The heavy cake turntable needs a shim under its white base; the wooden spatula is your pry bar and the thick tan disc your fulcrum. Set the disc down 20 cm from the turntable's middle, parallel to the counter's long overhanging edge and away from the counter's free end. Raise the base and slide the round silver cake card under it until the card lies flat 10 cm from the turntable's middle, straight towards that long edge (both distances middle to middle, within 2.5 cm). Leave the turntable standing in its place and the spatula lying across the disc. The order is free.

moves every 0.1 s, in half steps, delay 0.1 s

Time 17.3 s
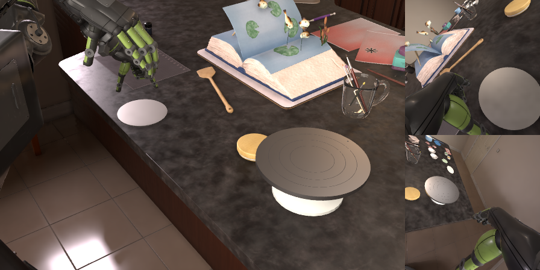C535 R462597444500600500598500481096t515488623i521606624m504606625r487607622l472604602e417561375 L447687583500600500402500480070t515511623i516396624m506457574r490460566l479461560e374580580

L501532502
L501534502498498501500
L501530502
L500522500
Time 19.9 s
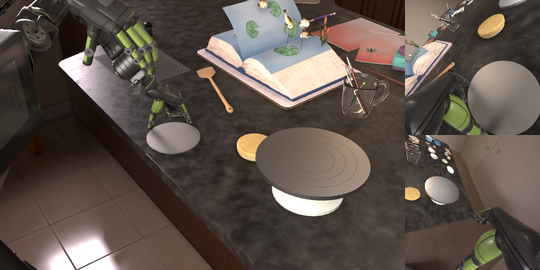C535 R462597444500600500598500481096t515488623i521606624m504606625r487607622l472604602e417561376 L475697546500600501402500480070t514511623i514395624m506457574r490460566l479461560e403614593

L543504421498490501500t503497501i503502501
L542504421500490500500t503497501
L539504420501490502500t503497501
L539504420501490502500t503498500i503500500
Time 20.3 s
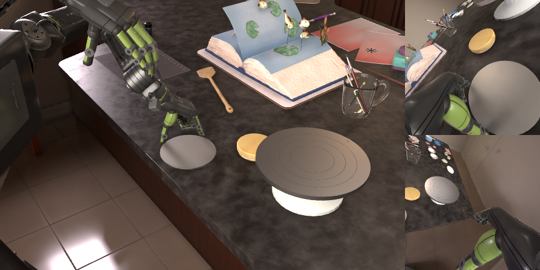C535 R462597444500600500598500481096t515488623i521606624m504606625r487607622l472604602e417561376 L485697530501600501404501473068t515510623i515397625m506457574r490460566l479461560e421628588

L540504417501492502500t503498500i503499500
L539504420498492501500
L539506420498492501500t502497501
L537504420501492502500i502498500
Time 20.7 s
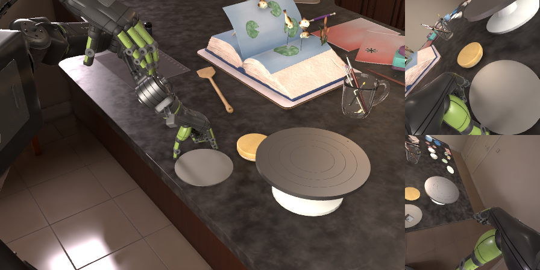C535 R462597444500600500598500481096t515488623i521606624m504606625r487607622l472604602e417561376 L494697513501600501406501466067t516509623i515397625m506457574r490460566l479461560e438641577

L537504418501492502500
L537504418500492500500t502498500
L537504420500492500500t502498500
L536504423500492500500i501502501
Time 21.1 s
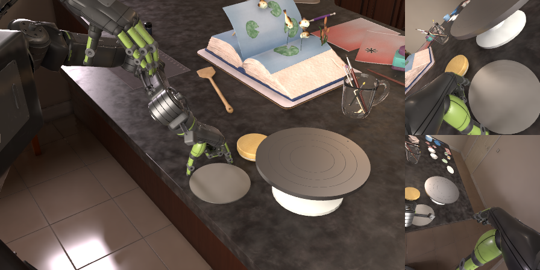C535 R462597444500600500598500481096t515488623i521606624m504606625r487607622l472604602e417561376 L503697496500600501408500460068t516508623i516394624m506457574r490460566l479461560e452649560

L533504428500492500500
L528504438500494500500
L521504450500496500500i501503501
L515504464i501503501
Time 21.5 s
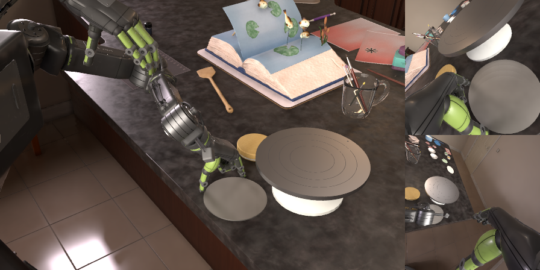C535 R462597444500600500598500481096t515488623i521606624m504606625r487607622l472604602e417561376 L510697482499600501411500455067t515507623i516394624m506457574r490460566l479461560e460652544

L508502477499498498500
Li501503501
L496504501
L492504509i500503501
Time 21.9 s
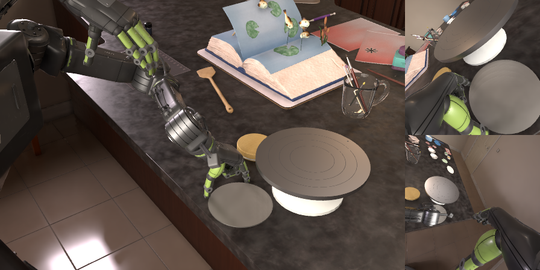C535 R462597444500600500598500481096t515488623i521606624m504606625r487607622l472604602e417560376 L512696478500600501411500454066t516507624i516396624m506457574r490460566l479461560e462652539

L491504511
L492504509t499499500
L493504506i499502500
Lt497499500i498502500
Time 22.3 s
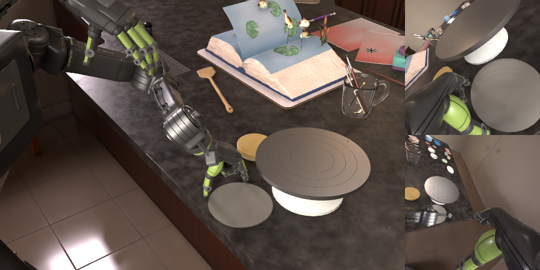C535 R462597444500600500598500481096t515488623i521606624m504606625r487607622l472604602e417560376 L511696480500600500411501454065t519507624i517397625m506457574r490460566l479461560e461653540

Lt496499500i498501500
hold
Lt496499500i499501500
Li499502500
Li499503501
Lt497499500i500504501
Li500505501
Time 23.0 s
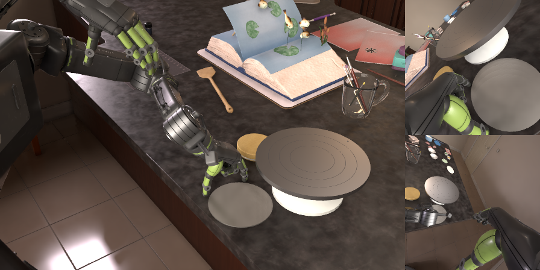C535 R462597444500600500598500481096t515488623i521606624m504606625r487607622l472604602e417560376 L511696480500600500411500454064t516506624i515397624m506457574r490460566l479461560e461653541

Li500505501
Li500506502
L496504501501500502500i500507502
Li500508502
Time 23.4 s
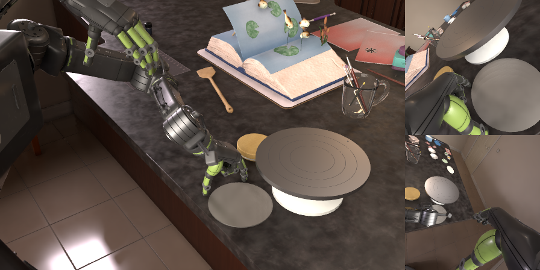C535 R462597444500600500598500481096t515488623i521606624m504606625r487607622l472604602e417560376 L511696480501600501411501454064t515506624i515399625m506457574r490460566l479461560e461653541

Lt499500500
hold
hold
Lt501500500i500507501
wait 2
Lt501500500i500507502
Li500508502
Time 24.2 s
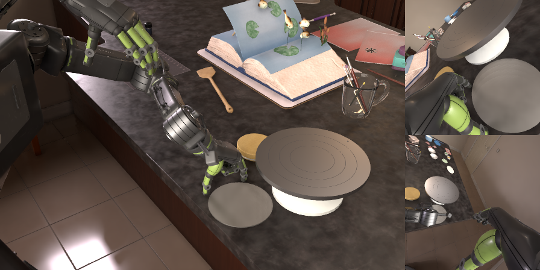C535 R462597444500600500598500481096t515488623i521606624m504606625r487607622l472604602e417560376 L511696480501600501411501454062t514506623i515401625m506457574r490460566l479461560e461652541

L496496501500500500500t501491502i500513501
L493488504499500502500t501486497i500512497
L489478512t500485492i500507494
L488456522t500489487i501507484
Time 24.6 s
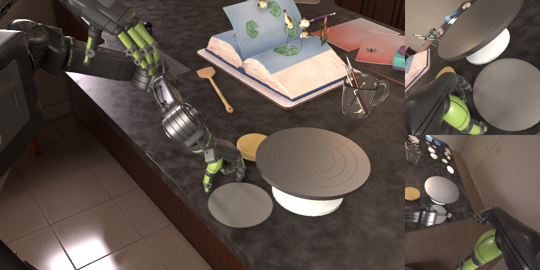C535 R462597444500600500598500481096t515488623i521606624m504606625r487607622l472604602e417560376 L510695481500600501411500454045t516496623i515415625m506457574r490460566l479461560e461652541

L488446539t500491485i501508484
L490456565500502500500t501489490i501509488
L493472590501504502500t501487494i501509495
L498488601501506502500t501490498i501506499e454472586
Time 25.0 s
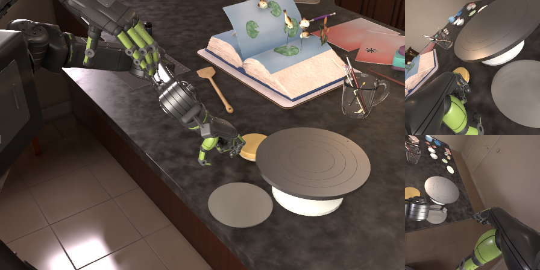C535 R462597444500600500598500481096t515488623i521606624m504606625r487607622l472604602e417560376 L508685493500600500411500455027t516482608i516424608m506457574r490460566l479461560e459648550

L498496601500506500500t501497499i501505500e447470584
L498498601500506500500t500501500i500503500e441470578
L500498600500504500500
L500498600500504500500t500498500
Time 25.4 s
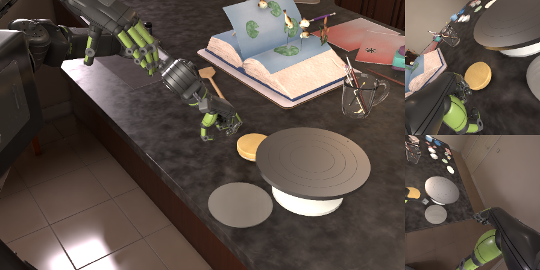C535 R462597445500600500598500481096t515488623i521606624m504606625r487607622l472604602e417561376 L509685515499600501409500459018t517477606i517431607m506457574r490460566l479461560e447642569

L498498601500506500500t500499499i500503499r500500499l500500499
L499498602500506500500t500498500i500501500r500501500
L500496600499504498500t500499500i500502500r500500499
L498498601499504498500i500499501r500500501
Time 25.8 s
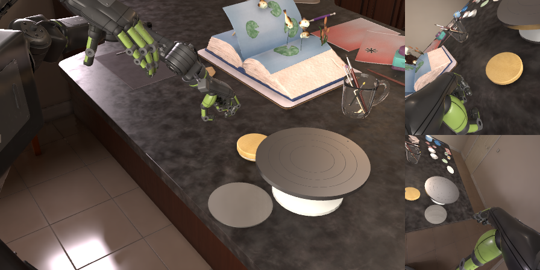C535 R462597444500600500598500481096t515488623i521606624m504606625r487607622l472604602e417560376 L509685538499600500407499462016t517475606i517432607m506457574r490460566l478461559e433634582

L498496601500504500500
L501496602500504500500
L500498600500506500500
L498498601500506500500
